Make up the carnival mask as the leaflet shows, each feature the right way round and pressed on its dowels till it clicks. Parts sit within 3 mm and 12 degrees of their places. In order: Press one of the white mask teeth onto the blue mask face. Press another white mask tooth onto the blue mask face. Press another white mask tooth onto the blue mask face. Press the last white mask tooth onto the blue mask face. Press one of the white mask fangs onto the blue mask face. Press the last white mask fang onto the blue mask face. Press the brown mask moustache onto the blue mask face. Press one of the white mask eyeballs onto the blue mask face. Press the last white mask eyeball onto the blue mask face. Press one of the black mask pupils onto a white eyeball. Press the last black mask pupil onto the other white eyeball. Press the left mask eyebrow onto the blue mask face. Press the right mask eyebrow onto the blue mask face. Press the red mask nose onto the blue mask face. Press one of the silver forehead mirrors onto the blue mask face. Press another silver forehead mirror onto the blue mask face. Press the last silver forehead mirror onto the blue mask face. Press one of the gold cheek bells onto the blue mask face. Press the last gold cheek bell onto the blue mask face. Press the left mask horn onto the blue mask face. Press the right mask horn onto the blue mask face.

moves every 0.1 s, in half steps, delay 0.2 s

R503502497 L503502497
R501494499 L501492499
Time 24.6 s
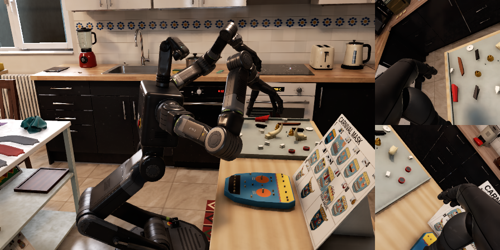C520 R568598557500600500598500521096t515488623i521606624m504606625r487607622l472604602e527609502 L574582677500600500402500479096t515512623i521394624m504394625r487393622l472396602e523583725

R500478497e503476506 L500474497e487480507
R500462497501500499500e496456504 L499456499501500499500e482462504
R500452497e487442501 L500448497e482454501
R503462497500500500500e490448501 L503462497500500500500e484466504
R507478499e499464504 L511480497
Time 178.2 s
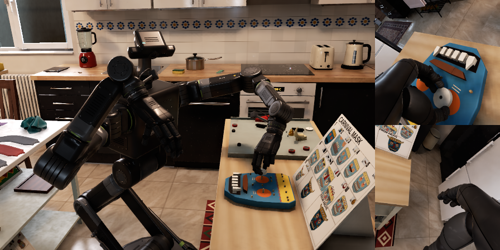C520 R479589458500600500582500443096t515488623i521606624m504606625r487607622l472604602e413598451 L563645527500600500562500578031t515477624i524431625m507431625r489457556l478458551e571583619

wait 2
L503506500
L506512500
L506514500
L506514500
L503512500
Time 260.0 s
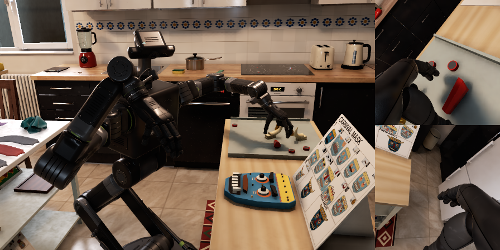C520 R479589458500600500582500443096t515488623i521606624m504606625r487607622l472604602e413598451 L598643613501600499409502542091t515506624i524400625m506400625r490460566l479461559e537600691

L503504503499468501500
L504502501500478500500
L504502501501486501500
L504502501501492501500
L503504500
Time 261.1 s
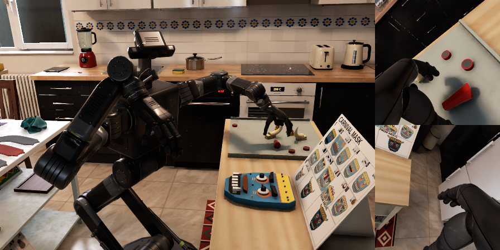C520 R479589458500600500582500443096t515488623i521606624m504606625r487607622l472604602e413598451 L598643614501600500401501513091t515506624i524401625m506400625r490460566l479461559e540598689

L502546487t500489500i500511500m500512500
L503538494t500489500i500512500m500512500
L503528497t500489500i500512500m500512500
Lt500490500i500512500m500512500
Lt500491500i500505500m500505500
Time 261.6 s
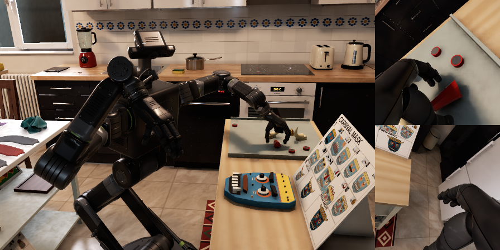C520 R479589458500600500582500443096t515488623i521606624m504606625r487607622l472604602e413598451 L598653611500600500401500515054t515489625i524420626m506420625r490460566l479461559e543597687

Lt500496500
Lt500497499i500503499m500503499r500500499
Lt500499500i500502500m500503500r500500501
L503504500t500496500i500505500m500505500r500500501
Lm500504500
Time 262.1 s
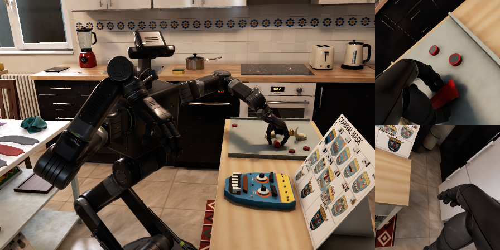C520 R479589458500600500582500443096t515488623i521606624m504606625r487607622l472604602e413598451 L598654611500600500401500514035t515479624i524429625m506429625r490460566l479461559e543597687

L504506501t500495500i500505500m500505500
Lt499495500i500505500m500505500
Lt499495500i500505500m500504500
Lt500495500i500505500m500505500
Lt500498500i500501500m500501500r500500499
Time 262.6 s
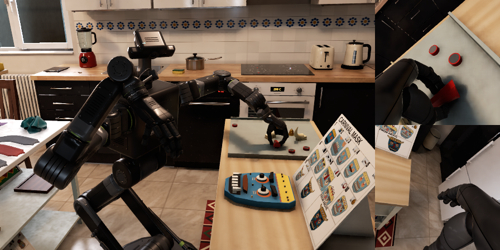C520 R479589458500600500582500443096t515488623i521606624m504606625r487607622l472604602e413598451 L598654611500600500401500514023t515473625i524435626m506436625r490460567l479461559e543597687

Lt501494498i499503499m500502499
L503500500t501490497i499504498m500503498r500500497l500500497
L503496500r500500497l501500497
L504482499t501490498i499506499m500504499r500500497
L503464500i499506499r500500497l501499498
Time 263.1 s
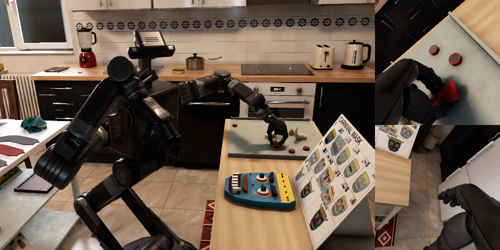C520 R479589458500600500582500443096t515488623i521606624m504606625r487607622l472604602e413598451 L598654611500600500401500514020t515472624i524436625m507437625r490460565l479461558e543597687

L503460500r500500497l500500498
L503476500
L503494500500500500500m499505498r500500497l500500498
hold
hold
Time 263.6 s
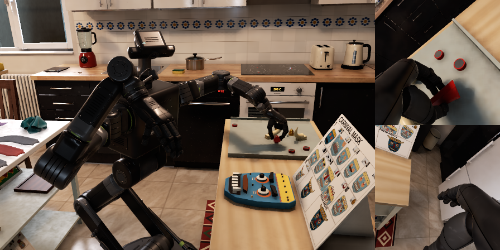C520 R479589458500600500582500443096t515488623i521606624m504606625r487607622l472604602e413598451 L598647611500600500401500514020t515472625i524436626m507437625r490460561l479461554e542597687

L497492483500508500500r500499498l500499498
L488482462500516500500
L475474432500530500500
L464476412501542501500r499499499l500499499e531470469
Re473502504 L456478392500552500500e540460455
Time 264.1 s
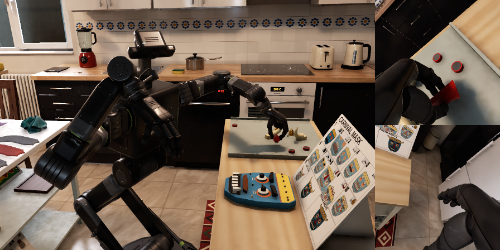C520 R479589458500600500582500443096t515488623i521606624m504606625r487607622l472604602e413598451 L595644604500600500403500524020t515472625i524436626m506437625r490459557l478459551e545596685

L452478379499556501500
L449482374499558501500t500491498r500498499
L449482371499560501500
L447486372500560500500e550454414
L446488374499560501500e546452407
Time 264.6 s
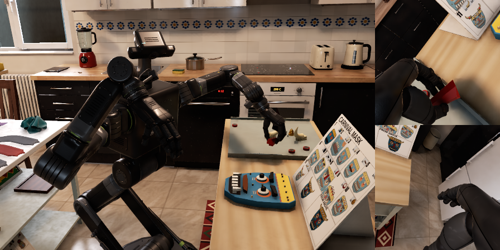C520 R479589458500600500582500443096t515488623i521606624m504606625r487607622l472604602e414598451 L583638576500600500423500564020t515472625i524436626m506437625r490457556l478458551e556586671

L447490372499560501500e543456399
L447494372499560501500e539464391
L447500372499560501500e535472384
L450504375499560501500
L453508384499554501500
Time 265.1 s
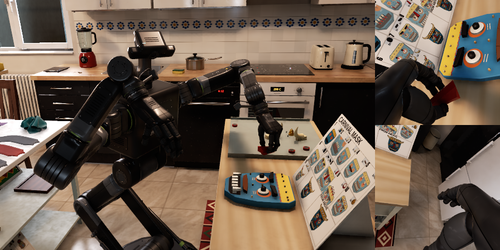C520 R479589458500600500582500443096t515488623i521606624m504606625r487607622l472604602e414598451 L569636546500600501463499593020t514472625i524437626m506437625r490457556l478458551e566578647

L457512391497550500500
L464520406497544500500
L471528422497538500500e506516412
L478534440499528501500e502514428
L485536459499520501500
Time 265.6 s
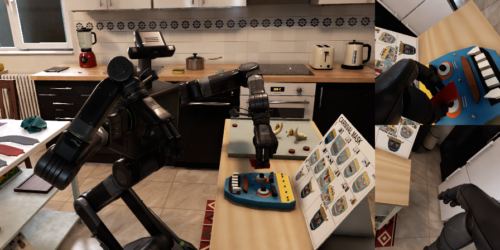C520 R479589458500600500582500443096t515488623i521606624m504606625r487607622l472604602e414598451 L560639523500600500499500600020t514472625i524437626m506437625r490457556l478458551e570581623

L495532477
L499526490500504500500
L503514497
hold
hold
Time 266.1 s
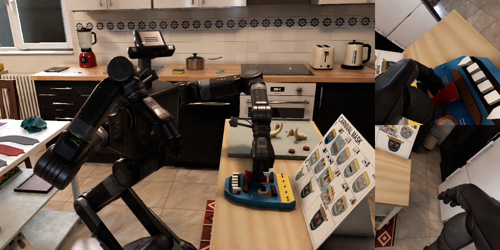C520 R479589458500600500582500443096t515488623i521606624m504606625r487607622l472604602e414598451 L556646516500600500511500599020t514472625i524437626m506437625r490457556l478458551e571585616

hold
L503506500
L501512501
L501514501
L503512500
L506510500
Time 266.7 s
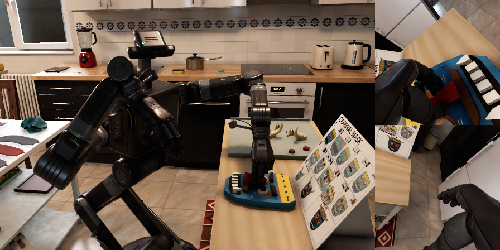C520 R479589458500600500582500443096t515488623i521606624m504606625r487607622l472604602e414598451 L556647516500600500511500599020t514472625i524437626m506437625r490457556l478458551e571585616

L503510500
L503508500
hold
hold
hold
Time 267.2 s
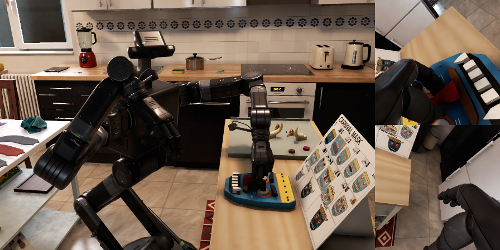C520 R479589458500600500582500443096t515488623i521606624m504606625r487607622l472604602e414598451 L556649516500600500511500599020t514472625i524437626m506437625r490457556l478458551e571586616

Lt501488497i499507498
L504504501t502481495i499510497m500508497r500500501l500500501
L504508501t503477492i498512496m500510496
L504512501t503477492
L503514500t503476492i498513496m499511496r500500499l501500500
L503516500
hold
L504512501
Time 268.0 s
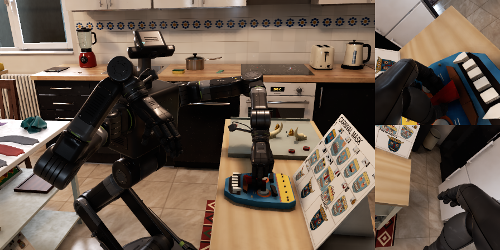C520 R479589458500600500582500443096t515488623i521606624m504606625r487607622l472604602e414598451 L556650516500600500511500599019t515471624i524437625m506438625r490457557l478458551e571587616

L504506501
L504500501
L503500500
L503498500
hold
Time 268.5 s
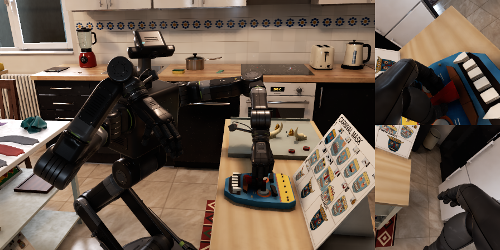C520 R479589458500600500582500443096t515488623i521606624m504606625r487607622l472604602e414598451 L556649516500600500511500599019t514471624i524437626m506438625r490457556l478458551e571587616

hold
L503500500t502482495i499510497m500508497
L503502500t501494499i500503499m500503499
Lt500501500i500499500m500499500
L503500500t500501500i500498500
L503496500t500501500i500498500m500498500
L506490500t500502500i500498500m500498500
L506476500t500505500i500494500m500494500r500501501l500501501
L504462504m500494500r500502504l500501504e494466500
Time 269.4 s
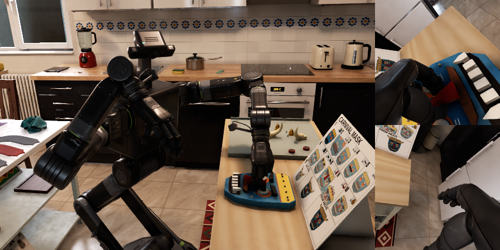C520 R479589458500600500582500443096t515488623i521606624m504606625r487607622l472604602e413598451 L556649516500600500511500599024t514474625i524435626m506436626r490457556l478458551e571586616

L504452530t501502500r500501503l500501503
L505452562500502500500t501499500i500499500r500501507l501501506
L509462600500504500500r500501505
L507472625r500501505
L509482640500506500500l500500502e480498631
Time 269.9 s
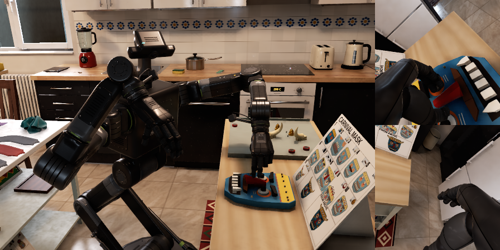C520 R479589458500600500582500443096t515488623i521606624m504606625r487607622l472604602e413598451 L556639523501600500512500599033t515477625i524429626m506430626r490459562l479460557e570582627

L509488640e469506634
L509492640501506501500e461516631
L507496641503506503500e449526631
L509498643501506501500e437532630
L509500640501506501500m501500500e427538622
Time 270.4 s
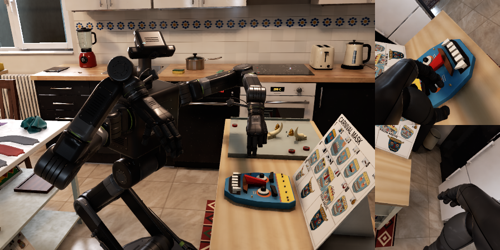C520 R479589458500600500582500443096t515488623i521606624m504606625r487607622l472604602e413598451 L557635555501600499516501599032t515477625i524429626m506429626r490460566l479460559e562586661

L509500643501506501500e416542617
L509504643503506503500
L509504643501506501500
L510506642501506501500
L509508643501506501500e391552568
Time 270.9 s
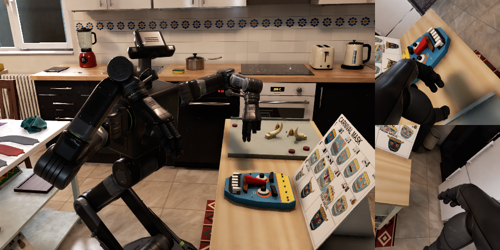C520 R479589458500600500582500443096t515488623i521606624m504606625r487607622l472604602e413598451 L558634589500600499520501598032t515477625i524429626m507430626r490460566l479460559e542597688

L509508643e393556554
L509510643501506501500
L509512643501506501500
L510514642501506501500
L510514642503506503500e426532516
